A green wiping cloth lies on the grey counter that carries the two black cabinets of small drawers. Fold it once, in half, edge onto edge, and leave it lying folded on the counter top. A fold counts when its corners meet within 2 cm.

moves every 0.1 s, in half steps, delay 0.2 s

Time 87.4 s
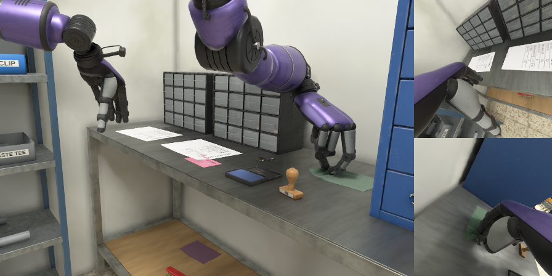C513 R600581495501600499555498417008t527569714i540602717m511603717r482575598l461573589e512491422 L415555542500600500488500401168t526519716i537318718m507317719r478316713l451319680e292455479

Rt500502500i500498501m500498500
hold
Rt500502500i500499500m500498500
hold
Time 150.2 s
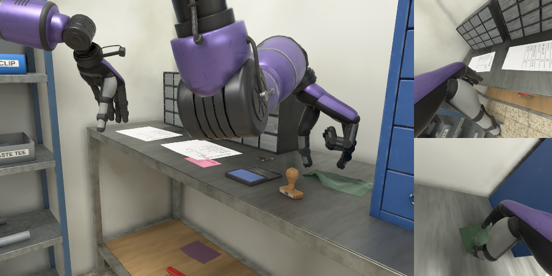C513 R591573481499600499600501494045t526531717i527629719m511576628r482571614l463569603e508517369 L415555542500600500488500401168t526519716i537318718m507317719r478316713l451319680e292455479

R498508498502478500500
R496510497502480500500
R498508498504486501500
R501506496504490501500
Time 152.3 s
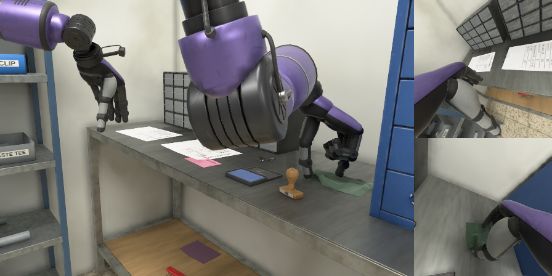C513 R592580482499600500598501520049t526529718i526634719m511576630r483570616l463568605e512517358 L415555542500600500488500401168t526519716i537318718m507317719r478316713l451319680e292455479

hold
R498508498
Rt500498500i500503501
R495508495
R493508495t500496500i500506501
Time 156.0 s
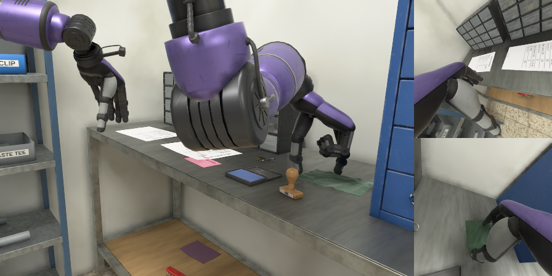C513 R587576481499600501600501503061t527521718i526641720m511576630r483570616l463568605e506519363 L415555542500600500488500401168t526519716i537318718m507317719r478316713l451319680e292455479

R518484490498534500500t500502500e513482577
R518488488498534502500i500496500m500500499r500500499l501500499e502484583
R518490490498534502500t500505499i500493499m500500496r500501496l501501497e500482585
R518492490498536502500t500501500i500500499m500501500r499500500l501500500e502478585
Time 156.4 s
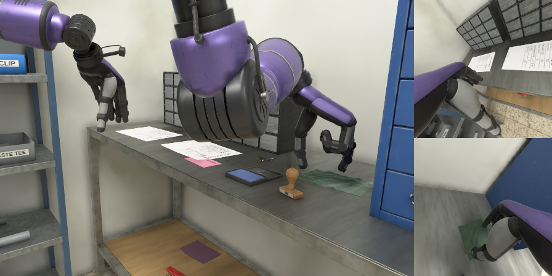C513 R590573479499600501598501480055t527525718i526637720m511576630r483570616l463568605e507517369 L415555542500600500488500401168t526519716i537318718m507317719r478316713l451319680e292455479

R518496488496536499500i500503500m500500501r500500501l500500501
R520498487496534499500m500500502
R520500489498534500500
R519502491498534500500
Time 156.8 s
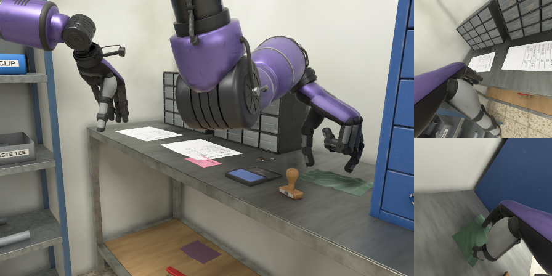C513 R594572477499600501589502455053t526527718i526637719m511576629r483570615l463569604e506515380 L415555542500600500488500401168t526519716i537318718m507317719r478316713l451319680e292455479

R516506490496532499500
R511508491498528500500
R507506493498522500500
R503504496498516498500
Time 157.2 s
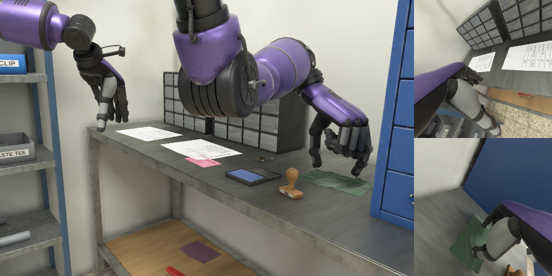C513 R598574475498600501576502435054t527527718i526637719m511576630r483571615l463569604e506511391 L415555542500600500488500401168t526519716i537318718m507317719r478316713l451319680e292455479

R501502496498510498500
hold
hold
hold
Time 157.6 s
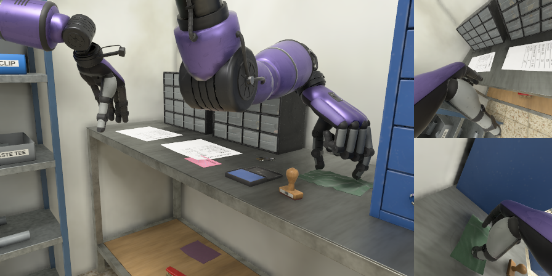C513 R599575475499600501568501427054t527527718i526637719m511576630r483571615l463569604e506509396 L415555542500600500488500401168t526519716i537318718m507317719r478316713l451319680e292455479

R500502498t500507500i500495500
R500506498
R498510498500498500500t500506500i500495500
R498510498t500504500i500495500
R497512495t500504499i500495499m500500499r500500499l501500499
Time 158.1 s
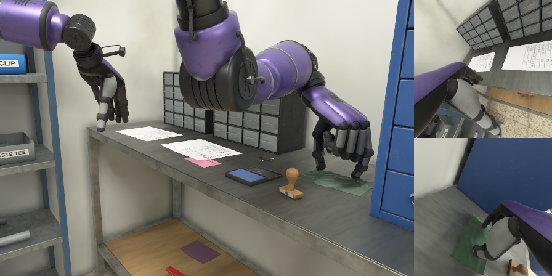C513 R599576475499600500569501427046t527532718i526633719m511576630r483571615l463569604e506509396 L415555542500600500488500401168t526519716i537318718m507317719r478316713l451319680e292455479

R498510498t500501500i500497500m500500501r500500501l501500500
R498508498t500505499i500495499m500500499r500500499l500500499
R500506498t500499500i500500501m500500501r499500501l500500501
hold
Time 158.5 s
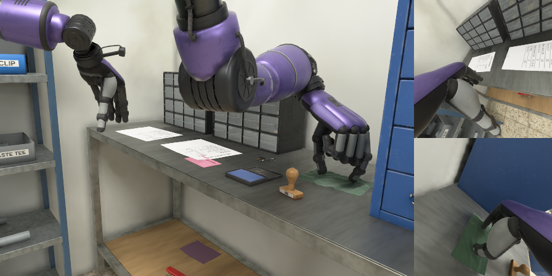C513 R599579475499600500569501428040t527536718i527628719m511576630r483570615l463569604e506509396 L415555542500600500488500401168t526519716i537318718m507317719r478316713l451319680e292455479

Rr500500501
Rt499499500
R498498498
hold
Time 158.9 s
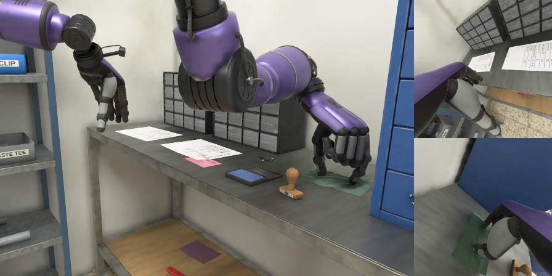C513 R599579475499600500569501428041t526536717i527629720m511576630r483570616l463569605e506509396 L415555542500600500488500401168t526519716i537318718m507317719r478316713l451319680e292455479

R498502498
R498504498
R498504498
R498504498
R500504498502498500500i499499499
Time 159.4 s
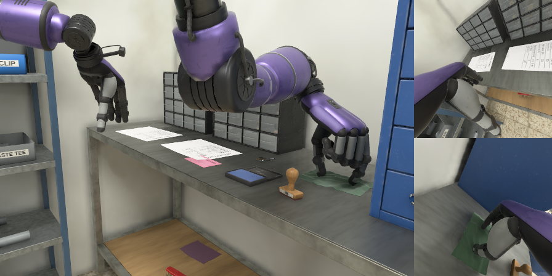C513 R599580475499600500569501428041t526536717i527629720m511576630r483570616l463569605e506509396 L415555542500600500488500401168t526519716i537318718m507317719r478316713l451319680e292455479

R500506498
R499506496
hold
R498506498
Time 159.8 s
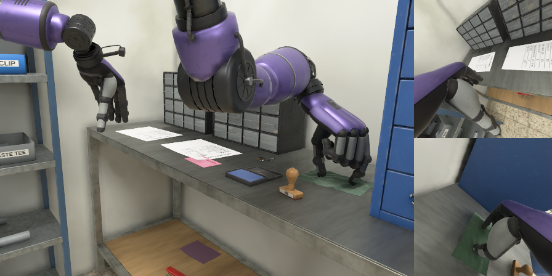C513 R599580475500600500570500428040t526536717i526629719m511576630r483570616l463569605e506510395 L415555542500600500488500401168t526519716i537318718m507317719r478316713l451319680e292455479

Rt500501500i500498500
R498508498
Rt500503500
Rt501507500i501498500m500500499r500500499l500500499
Rt501510499i501494500m500500495r500500496l501500496
Rt501511498i501491499m500499494r500500495l501501495
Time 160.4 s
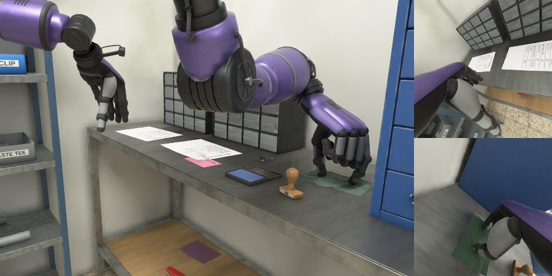C513 R599580475500600500570500428037t526538717i526628719m511576630r483570616l463569604e506510395 L414555542500600500488500401168t526519716i537318718m507317719r478316713l451319680e292455479

Rt500508499m500500494r500500495l502501496
Rt500503500m500500494r500500495l501501496
Ri500498501m500500494r500501495l501501496
Rm500500495r500501495l500501496
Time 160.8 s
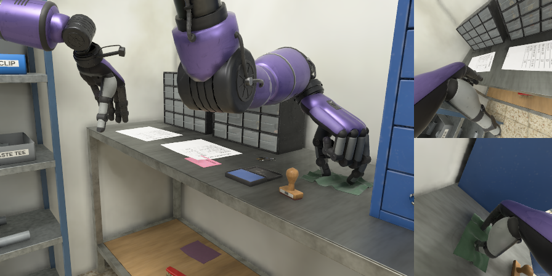C513 R599580475500600500570500428023t527549716i527622718m511576622r483570609l463570598e506510395 L415555542500600500488500401168t526519716i537318718m507317719r478316713l451319680e292455479

Rt500501500i500497500m500500495r499501495l500501496
Rt500504500i501495499m500501495r499501495l500501496
Rm500501496r499501496l500501496
R496508497t500505499i501494499m500502497r500502497l500501497
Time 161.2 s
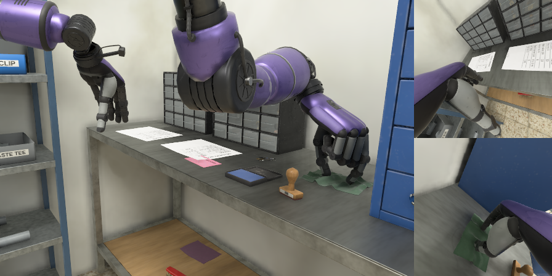C513 R599580475500600500570500428021t527550716i527620718m511576614r483571603l462571593e506510395 L415555542500600500488500401168t526519716i537318718m507317719r478316713l451319680e292455479

Rt500506499i500494499m500502497r500502498l500501498
Rt500506499i500494499r500502498
Rt500506499i500493499r499502498
Rt500506499i501493499r499502498
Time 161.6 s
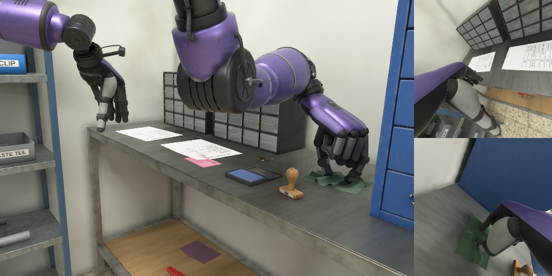C513 R599580475500600501570500428014t527556716i527615717m511579611r483573600l462573590e505510395 L415555542500600500488500401168t526519716i537318718m507317719r478316713l451319680e292455479

R496508497i501494499
Rt500503500
R498506498i500497500
hold
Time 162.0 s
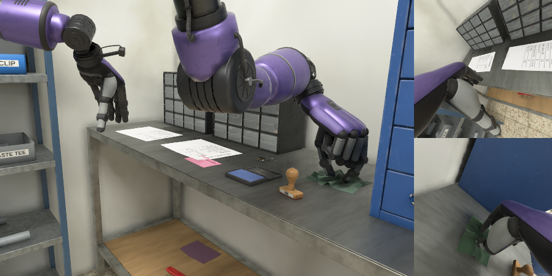C513 R599581475500600501570501428003t527563715i528608716m511579610r482575598l461573589e505510395 L415555542500600500488500401168t526519716i537318718m507317719r478316713l451319680e292455479

Rt500499501i500499501
R498508498t500498501i500501501l501500499
Rt499496501i499503501l501500500
Ri499504502m500500502r500500501l501500501
Rt499495502i499505502m500499504r500499503l501499503
Rt500495502m500499507r500498505l502498505
Rt500497501m500499507r500498506l501498505
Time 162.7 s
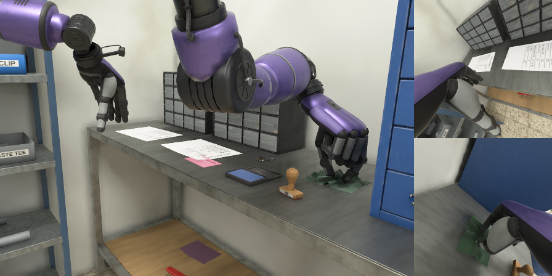C513 R599580475500600501570501428006t527561716i528607717m511578611r482574599l462573590e505510395 L414555542500600500488500401168t526519716i537318718m507317719r478316713l451319680e292455479

Rm500500504r500499503l501498504
R499508496t500497501m500500504r500499503l501499503
Rt500494501i499505501m499499512r500498511l501498509
R499506496t500498500r500498510
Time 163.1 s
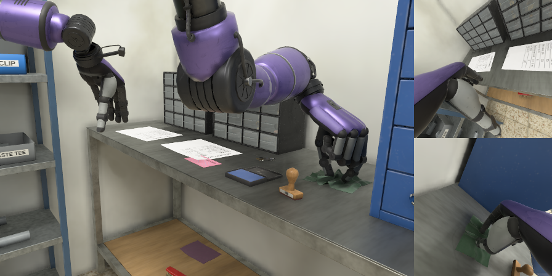C513 R599580475500600501570501428007t527560716i528608718m511577618r483572605l462570595e505510395 L414555542500600500488500401168t526519716i537318718m507317719r478316713l451319680e292455479

Rt500502500i499501501m500500503r500500503l501500502
Rt501506499i500497500m500500494r500500495l501501495
Rt500509498i500494499r500500495
Rt501509498i501493498m500500494r500500495l501501496
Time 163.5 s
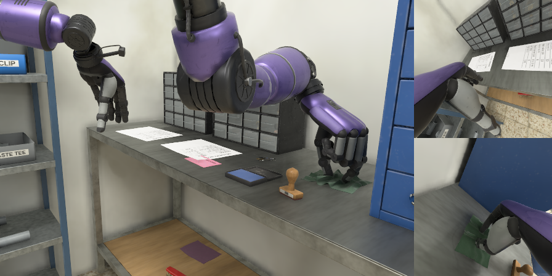C513 R599580475500600501570501428007t527559717i527609718m511576626r483571613l463569602e505510395 L415555542500600500488500401168t526519716i537318718m507317719r478316713l451319680e292455479

Rm500500495r500501495l501501496
Rt500505499i500495499m500500495r500501495l501501496
Rm500500495r500501495l500501496
R499504496t500506499i500495499m500500495r499501495l500501496
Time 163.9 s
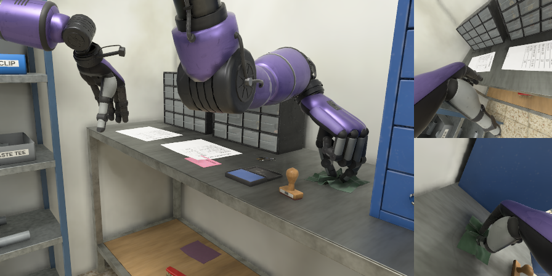C513 R599581475500600501570501428000t527568715i528602716m511576619r483571607l463570596e505510395 L415555542500600500488500401168t526519716i537318718m507317719r478316713l451319680e292455479

R499506496t500504499m500501495r499501496l500501496
Rt500502500i500499500r499502497l500501497
Rt500499501i500501501m500502497r500502498l500502498
Rm500502498r500503498
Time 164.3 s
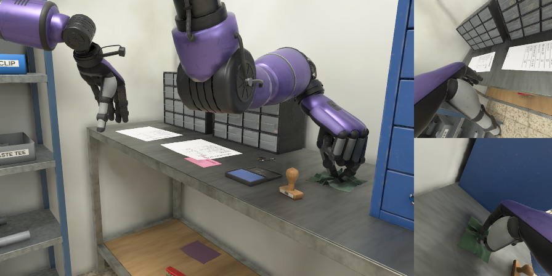C513 R599581475500600501570501428000t527572714i529598716m512577612r483572600l462572590e505510395 L415555542500600500488500401168t526519716i537318718m507317719r478316713l451319680e292455479

R498506498
Rt500501500i500499500r499502499
Rt500502500
Rt500507498i500494499
R498506498i501493498
Rt501511496i502489497
R498504498t501512496
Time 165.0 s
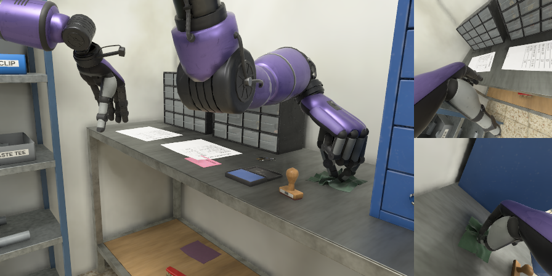C513 R599581475500600501570501428000t527572715i529597717m512579610r482575598l461574589e505510395 L415555542500600500488500401168t526519716i537318718m507317719r478316713l451319680e292455479

R498506498t501513496i502487496
Rt501514495
Ri502487495
R498504498t501515495i502486495
hold
hold
R498506498
hold
hold
R498500498
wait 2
R499498496
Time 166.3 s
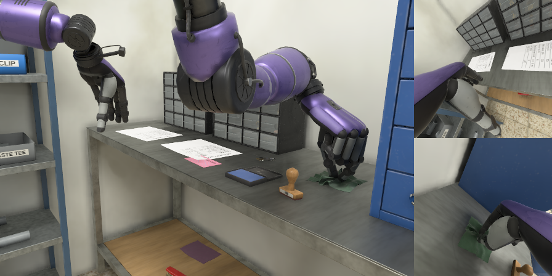C513 R599580475499600501570501428000t527573715i528597717m512579610r482575598l461574589e505510395 L415555542500600500488500401168t526519716i537318718m507317719r478316713l451319680e292455479

R499496496
R500494498
R500492498
R500490498
R498490498
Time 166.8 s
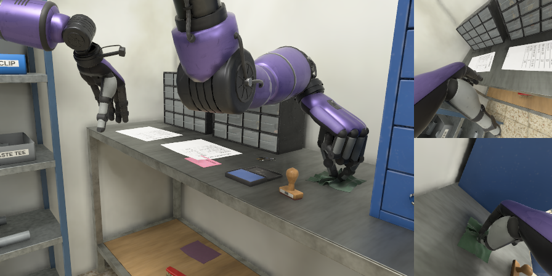C513 R599580475499600501570501428000t527573715i528597717m512579610r482575598l461574589e505510395 L415555542500600500488500401168t526519716i537318718m507317719r478316713l451319680e292455479

R498488498
R498484498
R500480498
R500478498
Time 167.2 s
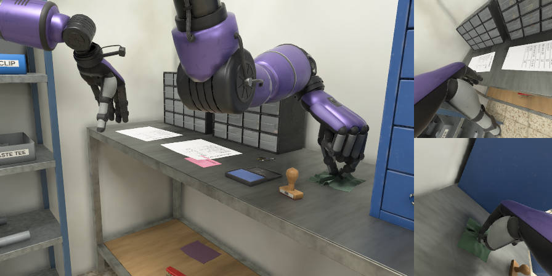C513 R598577475499600501570501428000t527573715i528597717m512579610r482575598l461574589e505510395 L415555542500600500488500401168t526519716i537318718m507317719r478316713l451319680e292455479

R500476498
R498466498
R496458499
R495454503
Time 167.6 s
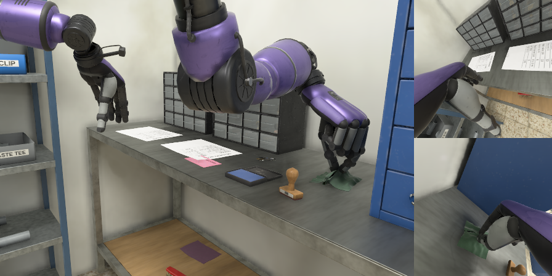C513 R598573475499600501570501428000t527573715i528597717m512579610r482575598l461574589e505510395 L415555542500600500488500401168t526519716i537318718m507317719r478316713l451319680e292455479

R493454505
R491456509
R488460510
R488468510
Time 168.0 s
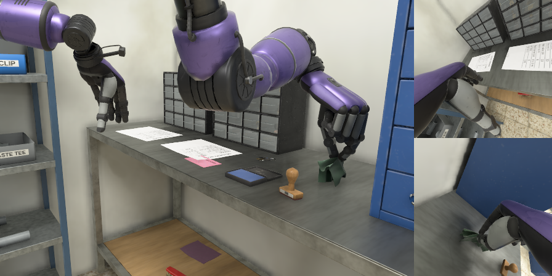C513 R597563476500600502570501428000t527573715i528597717m512579610r482575598l461574589e506509396 L415555542500600500488500401168t526519716i537318718m507317719r478316713l451319680e292455479

R491478509
R494488503
R498496500
hold
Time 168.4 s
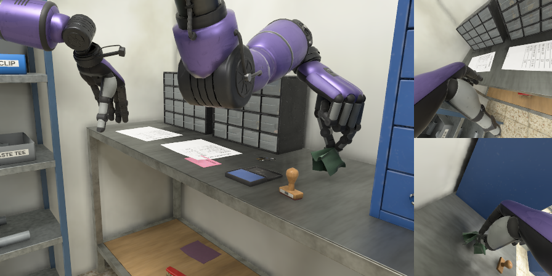C513 R595557478500600501570501428000t527573715i528597717m512579610r482575598l461574589e505508400 L415555542500600500488500401168t526519716i537318718m507317719r478316713l451319680e292455479

hold
hold
hold
hold
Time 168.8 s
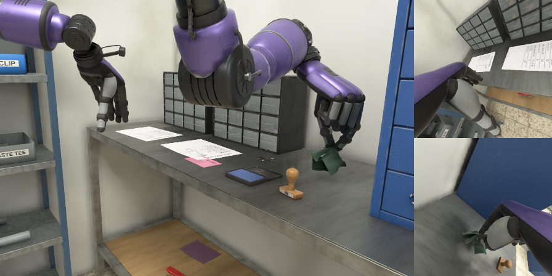C513 R595557478499600501570501428000t527573715i528597717m512579610r482575598l461574589e506508400 L415555542500600500488500401168t526519716i537318718m507317719r478316713l451319680e292455479

hold
hold
hold
hold
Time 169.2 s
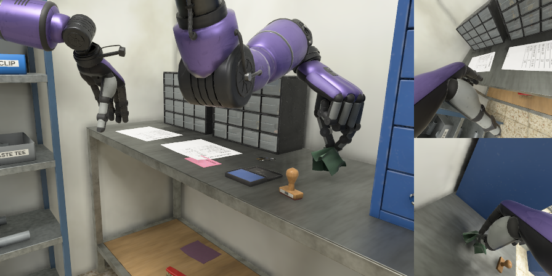C513 R595557478499600501570501428000t527573715i528597717m512579610r482575598l461574589e506508400 L415555542500600500488500401168t526519716i537318718m507317719r478316713l451319680e292455479

hold
hold
hold
hold
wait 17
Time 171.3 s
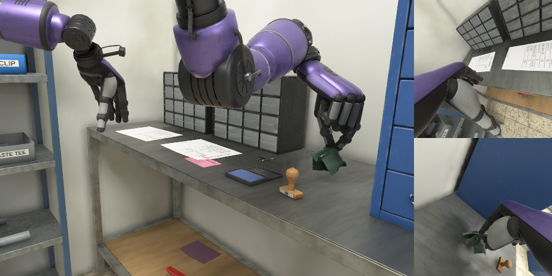C513 R595557478499600501570501428000t527573715i528597717m512579610r482575598l461574589e506508400 L415555542500600500488500401168t526519716i537318718m507317719r478316713l451319680e292455479

hold
hold
hold
hold
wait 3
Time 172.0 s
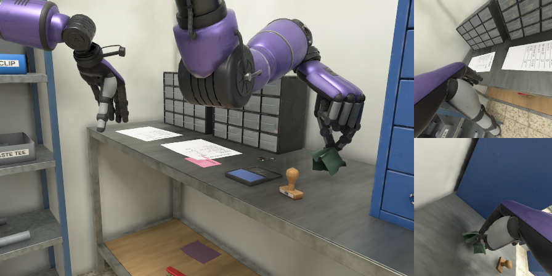C513 R595557478499600501570501428000t527573715i528597717m512579610r482575598l461574589e506508400 L415555542500600500488500401168t526519716i537318718m507317719r478316713l451319680e292455479

hold
R494498501503500505500
R489498509511500510500
R484498516518500517500
R479498519521502521500
R477498521521502521500e498486530
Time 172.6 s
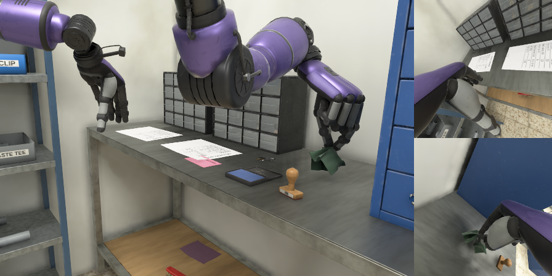C513 R594557480496600504570506428000t527573715i528597717m512579610r482575598l461574589e505508400 L415555542500600500488500401168t526519716i537318718m507317719r478316713l451319680e292455479

R477500521521500521500
R477500521523500521500
R477500521523500521500
R482500516518500517500
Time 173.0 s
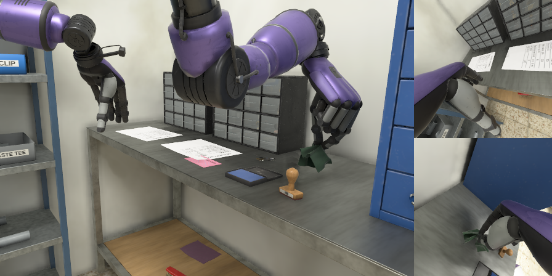C513 R588558486481596520566528431000t527573715i529597717m512579610r482575598l461574589e502508402 L415555542500600500488500401168t526519716i537318718m507317719r478316713l451319680e292456479

R486500510512500512500
R496502501507500507500
R503510494
R510518485500500502500
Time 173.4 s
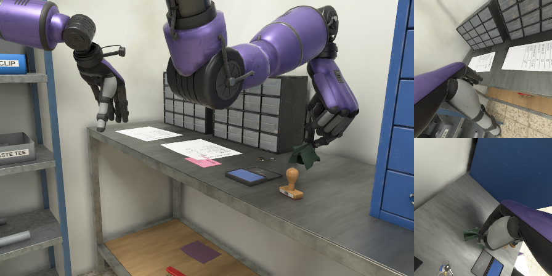C513 R583558491468589533561546436000t527573715i529597717m512579610r482575598l461574589e500507404 L415555542500600500488500401168t526519716i537318718m507317719r478316713l451319680e292456479

R513522482
R517524480502500500500
R517524480504502501500
R517522478504502501500
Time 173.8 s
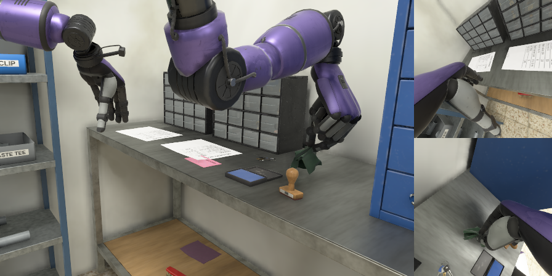C513 R585562489466588534560548437000t527573715i529597717m512579610r482575598l461574589e501508402 L415555542500600500488500401168t526519716i537318718m507317719r478316713l451319680e292456479

R517520478504500501500
R517520478502500500500
R517520478502502502500
R517520478
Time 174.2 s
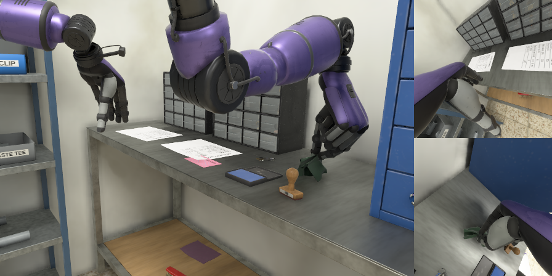C513 R589567485465586536560551438000t527573715i529597717m512579610r482575598l461574589e503509399 L415555542500600500488500401168t526519716i537318718m507317719r478316713l451319680e292456479

R517518478502500500500
R515514482
R510508485
R503504490
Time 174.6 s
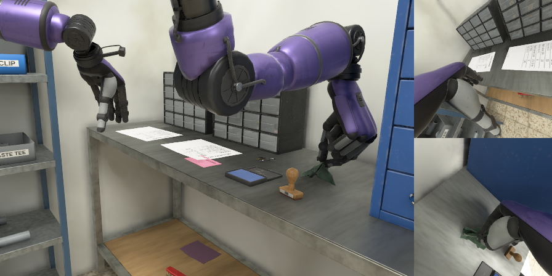C513 R592571481463585538558553438000t527573715i529597717m512579610r482575598l461574589e504509397 L415555542500600500488500401168t526519716i537318718m507317719r478316713l451319680e292456479

hold
hold
R500498498
hold
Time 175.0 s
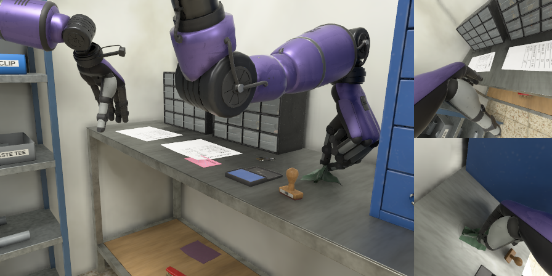C513 R594573480463585538559553438000t527573715i529597717m512579610r482575598l461574589e504510396 L415555542500600500488500401168t526519716i537318718m507317719r478316713l451319680e292456479

hold
R498488500
R494476503
R488464510
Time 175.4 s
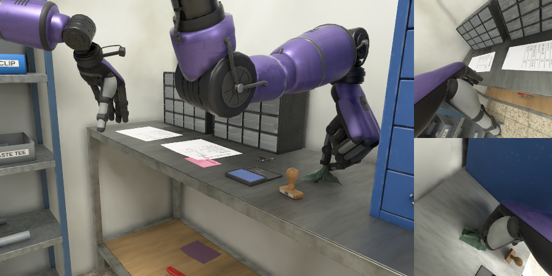C513 R594573480464585538559552438000t527573715i529597717m512579610r482575598l461574589e504510396 L415555542500600500488500401168t526519716i537318718m507317719r478316713l451319680e292456479

R483460518502500502500
R481460524503500505500
R476466527505500507500e511478536
R473474531509498509500e509480536
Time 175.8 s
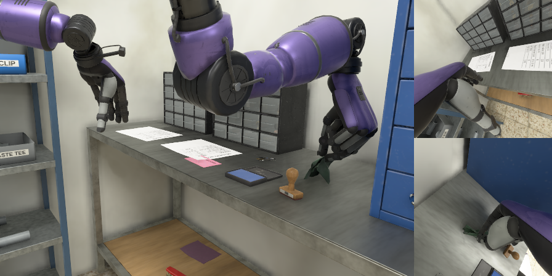C513 R591564483464584539558554439000t527573715i529597717m512579610r482575598l461574589e503509399 L415555542500600500488500401168t526519716i537318718m507317719r478316713l451319680e292456479

R471480532510498512500
R471484532512498514500
R471486534514500514500 L500498498
R471490534514500512500
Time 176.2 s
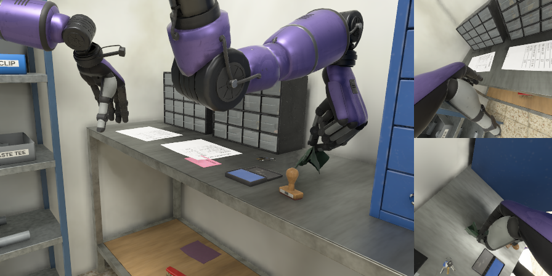C513 R585560490458580544555560442000t527573715i529597717m512579610r482575598l461574589e502508402 L415555542500600500488500401168t526519716i537318718m507317719r478316713l451319680e292456479

R469494532512500512500
R472496528511500510500
R476498525509500507500
R484500516507500505500
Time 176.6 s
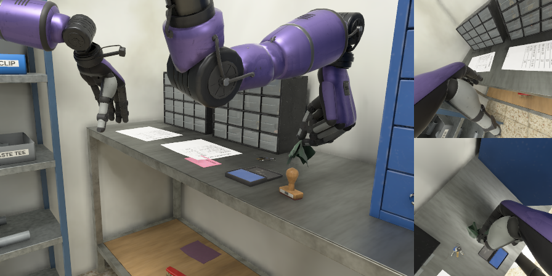C513 R578558499451570552548571449000t527573716i529597717m512579610r482575598l461574589e499506407 L415555542500600500488500401168t526519716i537318718m507317719r478316713l451319680e292455479

R488500510505500505500
R494498503
hold
hold
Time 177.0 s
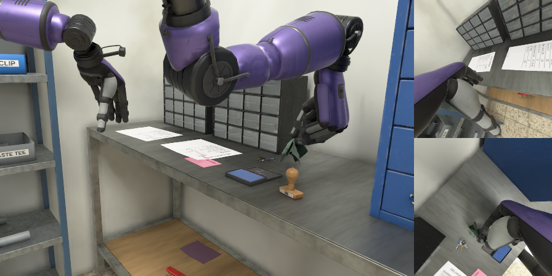C513 R575558502449567554546575452000t527573716i529597717m512579610r482575598l461574589e497505409 L415555542500600500488500401168t526519716i537318718m507317719r478316713l451319680e292456479

hold
hold
hold
hold
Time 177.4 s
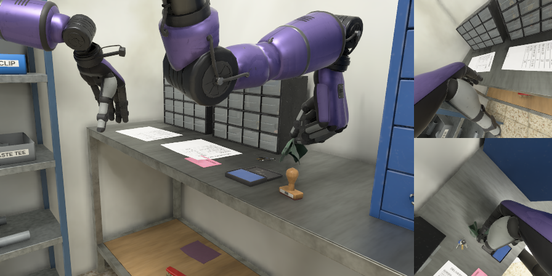C513 R575558502449567554546574452000t527573716i529597717m512579610r482575598l461574589e497505409 L415555542500600500488500401168t526519716i537318718m507317719r478316713l451319680e292456479

R493500505
R486500512
R477502521
R475504523
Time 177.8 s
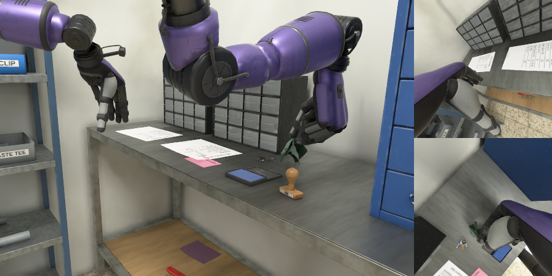C513 R574558503449567554546575452000t527573716i529597717m512579610r482575598l461574589e497505409 L415555542500600500488500401168t526519716i537318718m507317719r478316713l451319680e292456479

R474506525
R479506521
R484508514
R489508507
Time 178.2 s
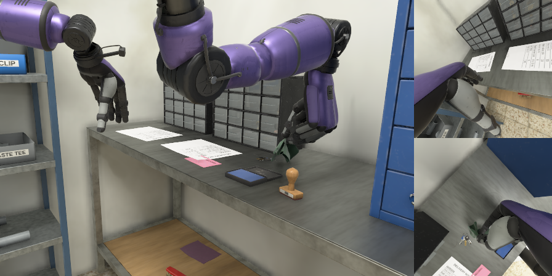C513 R569559509449567554546575452000t527573716i529597717m512579610r482575598l461574589e494504411 L415555542500600500488500401168t526519716i537318718m507317719r478316713l451319680e292456479

R499506496
R510504485
R520506475
R526506471
